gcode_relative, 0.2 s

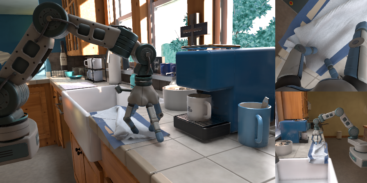R 514 -254 18, 0 8 -100, 100 -6 -1, 38, tips 0 -29 157, 124 0 138, 0 28 157, -124 0 138. Camera 174 -940 285, 42 89 -17, 90 -43 -5

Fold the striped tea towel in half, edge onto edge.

G91 G1 X9.8 Y-23.5 Z-0.4 A-0.1 B-0.4 C1.5 S41.5
